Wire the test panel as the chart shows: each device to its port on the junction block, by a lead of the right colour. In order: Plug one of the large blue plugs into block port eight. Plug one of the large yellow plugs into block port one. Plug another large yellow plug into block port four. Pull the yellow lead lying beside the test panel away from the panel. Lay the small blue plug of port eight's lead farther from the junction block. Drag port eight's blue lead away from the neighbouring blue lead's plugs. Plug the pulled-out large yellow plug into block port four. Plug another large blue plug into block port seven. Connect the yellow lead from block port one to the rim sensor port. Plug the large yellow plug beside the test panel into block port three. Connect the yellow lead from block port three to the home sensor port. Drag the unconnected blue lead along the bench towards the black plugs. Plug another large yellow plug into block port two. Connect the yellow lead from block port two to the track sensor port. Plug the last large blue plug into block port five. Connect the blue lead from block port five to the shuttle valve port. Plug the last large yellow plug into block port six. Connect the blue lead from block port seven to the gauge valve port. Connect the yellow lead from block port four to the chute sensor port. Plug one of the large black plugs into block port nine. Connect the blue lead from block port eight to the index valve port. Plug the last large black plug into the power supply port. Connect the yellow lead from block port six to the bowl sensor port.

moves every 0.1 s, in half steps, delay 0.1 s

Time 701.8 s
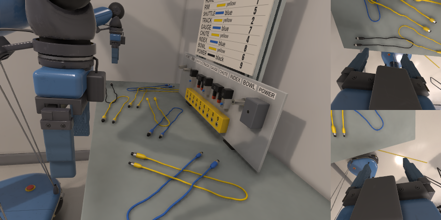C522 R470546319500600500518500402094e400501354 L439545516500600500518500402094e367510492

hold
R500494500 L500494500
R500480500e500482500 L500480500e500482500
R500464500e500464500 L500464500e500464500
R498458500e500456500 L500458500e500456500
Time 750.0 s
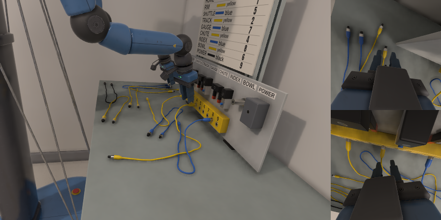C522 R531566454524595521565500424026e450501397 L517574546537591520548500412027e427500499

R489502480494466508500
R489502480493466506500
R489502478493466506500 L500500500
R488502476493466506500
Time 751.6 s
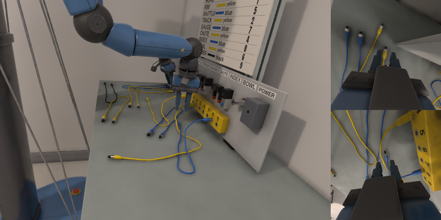C522 R523571437500600510600500502026e453500394 L517575546537591520548500412027e427499499

R500510498
R500506498
R498502500
R498500500500498500500
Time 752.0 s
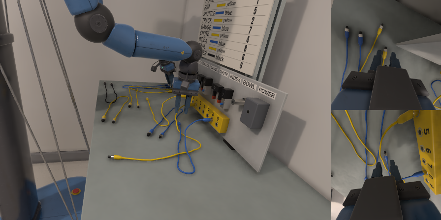C522 R523573437500600509600500502026e454500395 L517575546537591520548500412027e427499499

hold
R500500500
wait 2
R500508500502500500500
R498520500504500499503
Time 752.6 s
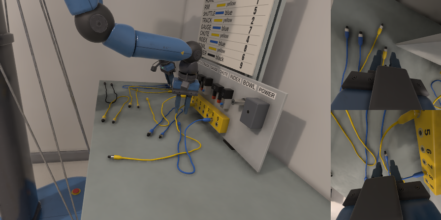C522 R523573437499600509600500503026e454500395 L517575546537591520548500412027e427499499

R499540502506498501500
R499552502506496501500
R500548502
R502536501
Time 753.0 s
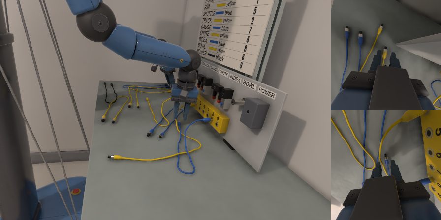C522 R523581437499599513600500505029e456499395 L517575546537591520548500412027e427499499

R500522500
R498510499
R500502500
hold
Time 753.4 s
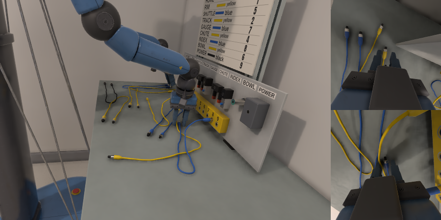C522 R523587438499599513600500505029e458498396 L517575546537591520548500412027e427499499

hold
R500500500502500500471
hold
hold
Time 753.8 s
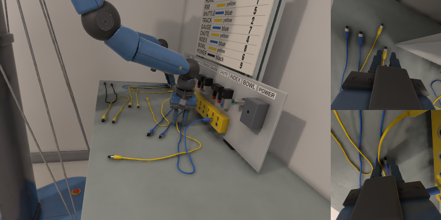C522 R523587438499599514600500505029e458498396 L517575546537591520548500412027e427499499

hold
hold
hold
R500498500
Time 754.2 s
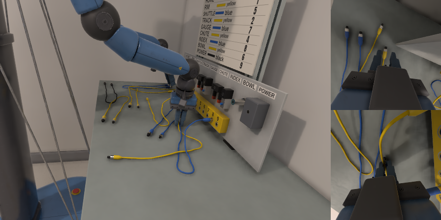C522 R523587438499599514600500505011e458498396 L517575546537591520548500412027e427499499

R500494500
R500486500
R500468498500496500500
R497450497500492500500
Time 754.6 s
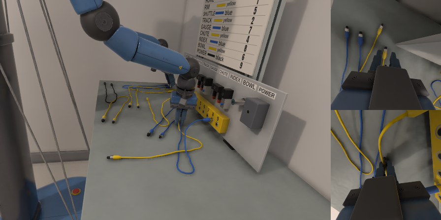C522 R523586438499599514600500505010e457499396 L517575546537591520548500412027e427499499

R490436492500484500500
R480432484502474500500
R459444466502468500500
R443462448500464502500
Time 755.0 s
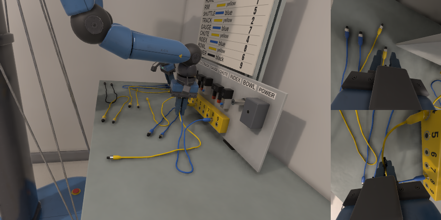C522 R520571435498599515598499520010e448503390 L517575546537591520548500412027e427499499

R431482434500462502500
R423498424500460502500
R419508418500460502500
R422514420500462502500
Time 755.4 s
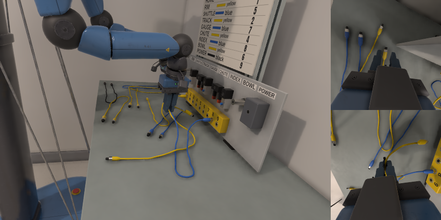C522 R508568423494599515590499544010e437506384 L518575546537591520548500412027e427499499

R425522423499464502500
R430528428499464502500
R441536440500464502500
R454544453500466502500
